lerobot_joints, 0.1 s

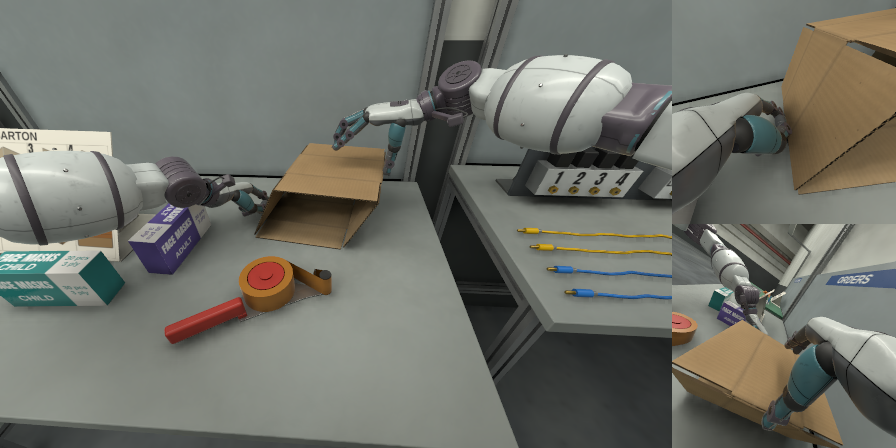R joints -47 141 83 74 148 -50 -64, 891 -70 192, 8 40 -91, 19 89 41, 119, tips 22 -13 152, 30 130 154, 6 130 154. L joints 127 54 -106 96 73 -33 58, 869 219 3, 2 -40 -92, -100 2 -3, 0, tips 45 -96 118, 40 -136 150, 8 -50 81. Torso joints 282. Base. Head 0 38. Camera 263 0 464, 79 0 -61, 0 -100 0
{"right_j1.pos": -47.0, "right_j2.pos": 140.7, "right_j3.pos": 82.8, "right_j4.pos": 74.1, "right_j5.pos": 148.4, "right_j6.pos": -50.1, "right_j7.pos": -64.5, "right_grip.pos": 100, "right_thumb_x.pos": 21.8, "right_thumb_y.pos": -13.1, "right_thumb_z.pos": 151.9, "right_index_x.pos": 29.9, "right_index_y.pos": 129.6, "right_index_z.pos": 153.6, "right_middle_x.pos": 5.8, "right_middle_y.pos": 130.3, "right_middle_z.pos": 154.5, "left_j1.pos": 127.4, "left_j2.pos": 54.5, "left_j3.pos": -105.6, "left_j4.pos": 95.5, "left_j5.pos": 72.8, "left_j6.pos": -33.2, "left_j7.pos": 58.0, "left_grip.pos": 0, "left_thumb_x.pos": 44.6, "left_thumb_y.pos": -95.6, "left_thumb_z.pos": 117.6, "left_index_x.pos": 39.8, "left_index_y.pos": -136.2, "left_index_z.pos": 150.0, "left_middle_x.pos": 7.5, "left_middle_y.pos": -50.3, "left_middle_z.pos": 80.5, "t1.pos": 282.0, "forward.pos": 0.0, "left.pos": 0.0, "turn_left.pos": 0.0, "pan.pos": -0.1, "tilt.pos": 38.0}

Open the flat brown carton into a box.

{"right_j1.pos": -46.6, "right_j2.pos": 141.1, "right_j3.pos": 82.4, "right_j4.pos": 74.3, "right_j5.pos": 147.9, "right_j6.pos": -49.9, "right_j7.pos": -63.9, "right_grip.pos": 90, "right_thumb_x.pos": 22.5, "right_thumb_y.pos": -5.6, "right_thumb_z.pos": 153.9, "right_index_x.pos": 30.0, "right_index_y.pos": 129.5, "right_index_z.pos": 153.6, "right_middle_x.pos": 5.7, "right_middle_y.pos": 130.2, "right_middle_z.pos": 154.5, "left_j1.pos": 126.8, "left_j2.pos": 54.2, "left_j3.pos": -105.2, "left_j4.pos": 95.4, "left_j5.pos": 75.8, "left_j6.pos": -31.7, "left_j7.pos": 54.9, "left_grip.pos": 0, "left_thumb_x.pos": 44.6, "left_thumb_y.pos": -96.5, "left_thumb_z.pos": 117.0, "left_index_x.pos": 44.8, "left_index_y.pos": -133.2, "left_index_z.pos": 151.0, "left_middle_x.pos": 7.5, "left_middle_y.pos": -50.3, "left_middle_z.pos": 80.4, "t1.pos": 281.9, "forward.pos": 0.0, "left.pos": 0.1, "turn_left.pos": 0.0, "pan.pos": 0.0, "tilt.pos": 38.0}
